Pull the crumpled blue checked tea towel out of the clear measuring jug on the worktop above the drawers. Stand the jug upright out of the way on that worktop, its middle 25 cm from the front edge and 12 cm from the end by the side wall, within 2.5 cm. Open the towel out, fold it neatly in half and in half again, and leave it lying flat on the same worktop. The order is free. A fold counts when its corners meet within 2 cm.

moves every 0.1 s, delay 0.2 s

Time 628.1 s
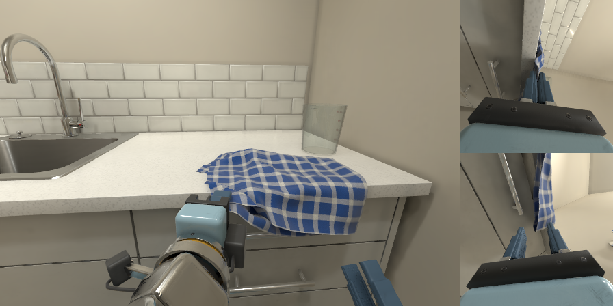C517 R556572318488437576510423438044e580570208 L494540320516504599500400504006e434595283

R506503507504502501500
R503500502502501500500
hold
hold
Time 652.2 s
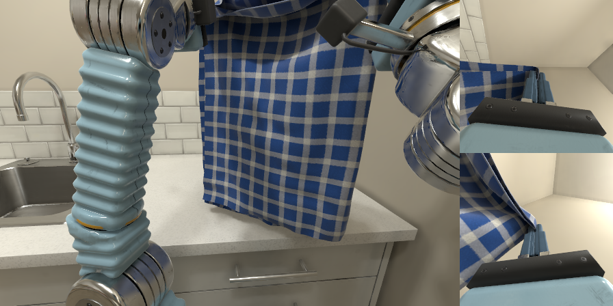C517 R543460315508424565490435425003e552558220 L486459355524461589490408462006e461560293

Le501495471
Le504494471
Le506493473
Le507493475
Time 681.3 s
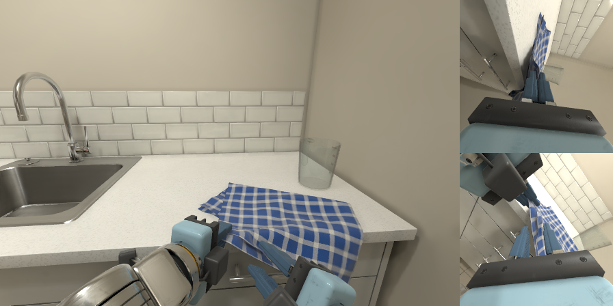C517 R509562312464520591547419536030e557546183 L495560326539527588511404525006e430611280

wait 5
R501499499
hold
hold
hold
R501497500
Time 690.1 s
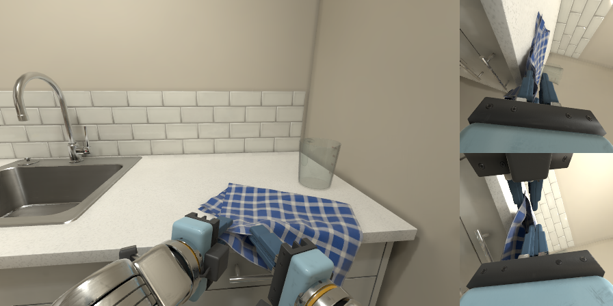C517 R509558322458497590515401503002e553547192 L495559326539528588511404525022e430610280

hold
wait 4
L501498500
R501498499 L501498501
R502498498 L501499501
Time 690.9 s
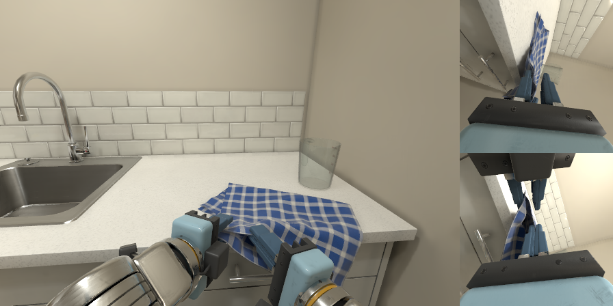C517 R509558322458497590515401503002e553547192 L495559326539528588511404525022e430609280

R503498498 L501499501
R503498498 L501499502
R504497498 L502499502
R504497498 L502499502
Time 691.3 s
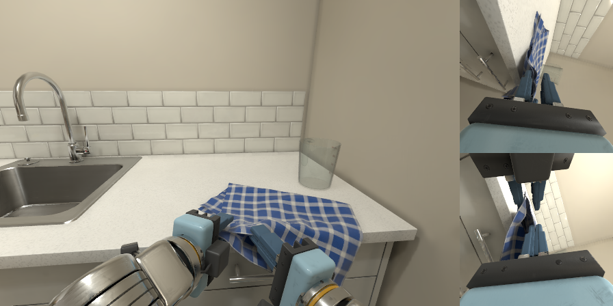C517 R509558322458497590515401503002e554547192 L495559327539528588511404525022e430609281

R503498498 L502499501
R502498498 L501499501
R502498498 L501499501
hold
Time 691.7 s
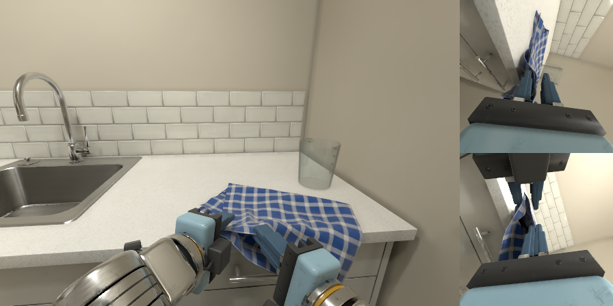C517 R510557321458497590515401503002e555547191 L496559328539528588511404525022e430609281

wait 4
R501499499
L500498499500500500492
R501499499 L500499499
R501499498 L500500499500500500491
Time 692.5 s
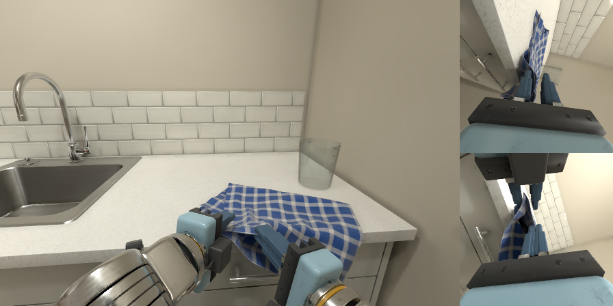C517 R511557321458497591515401503002e555547191 L496559329539528588511404525022e430609281

L500501498
L500502498
L500502498
L500502498
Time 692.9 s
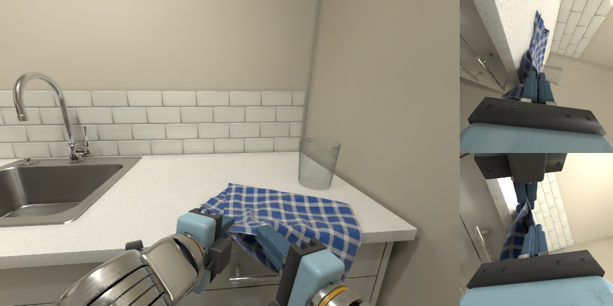C517 R511557321458497590515401503002e555547191 L496559328539528588511404525007e430610281

L500501498
hold
hold
hold
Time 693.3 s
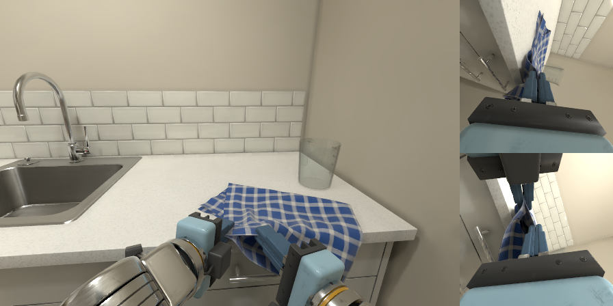C517 R511557321458497590515401503002e555547191 L496561328539528588511404525007e430611281

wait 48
R501499499500500501515
R502500499500500502519
R502501499500500503500
R502501498499500505500
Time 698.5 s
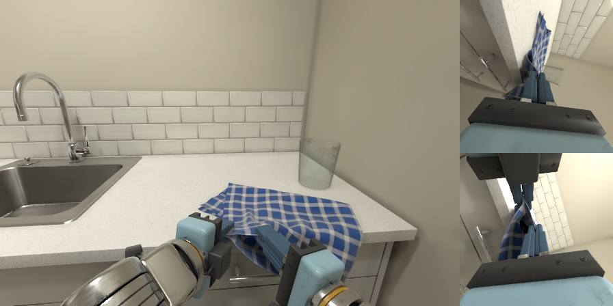C517 R511557321458496590515401503018e555547191 L496561328539528588511404526007e430611281

R503503497499500507500
R504506496499500509500 L500499499
R505509494500499510500
R506510491501499510503
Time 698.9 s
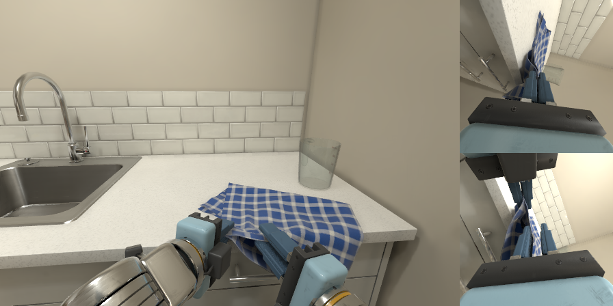C517 R512559320458494591523403504021e556547191 L496561328539528588511404526007e430611281

R509511486503499507500
R511510483505500504500
R514511481507501501500
R517511482508501499500e502500492
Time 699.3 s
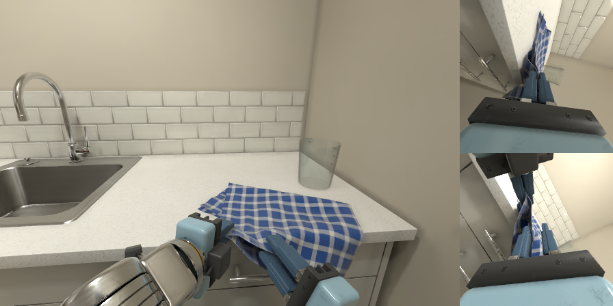C517 R515564316458487590534406502024e558548188 L496561328539528588511404526007e430611281

R523513487509503498500e505502497
R528514493510505498505
R533516498511508498500
R537516501511509498500
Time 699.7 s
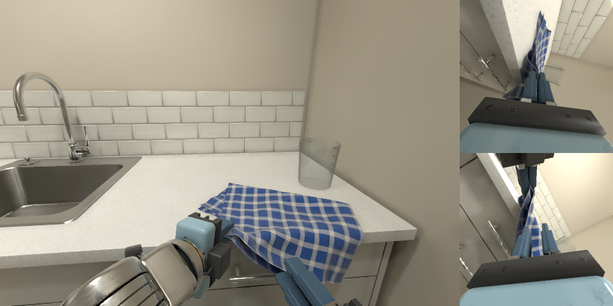C517 R523569310461477589533406491024e560549187 L496561328539528588511404526007e430611281

R538517503511510497500
R538517503512510497505
R536518504512510497500
R533519505511509497500
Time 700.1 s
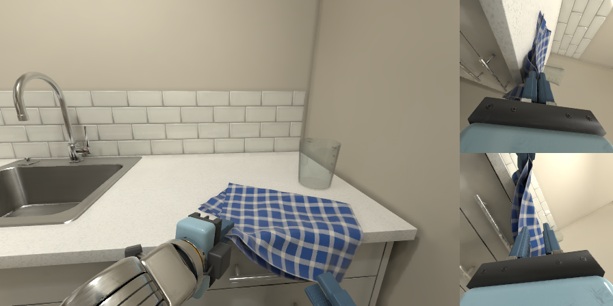C517 R537576311471465589527408472034e568554193 L496561328539528588511404526007e430611281

R526521507511509498500
R521524508512508499500e517529533
R517525510512507499500
R516525510512507499503
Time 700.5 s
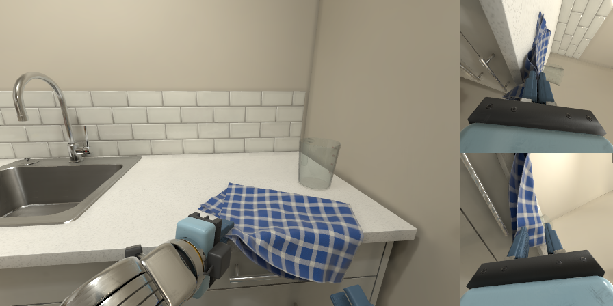C517 R550585313481452585519413455034e576564204 L496561328539528588511404526007e430611281

R516525510512508499500
R515525509511507499503
R512519507508506499500
R508512505506504499500
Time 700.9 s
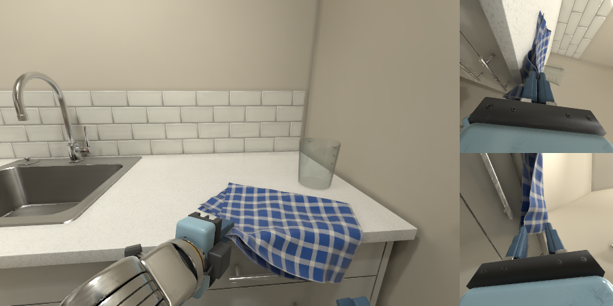C517 R556595317488438578512421440038e582579217 L496561328539528588511404526007e430611281

R504505502
hold
hold
hold
